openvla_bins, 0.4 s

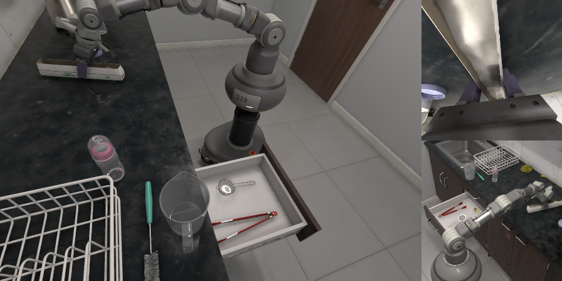R -496 -276 773, -49 57 66, -1 76 -65, 48. Camera 759, 8 -65 -76

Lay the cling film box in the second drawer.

141 109 106 128 128 128 117
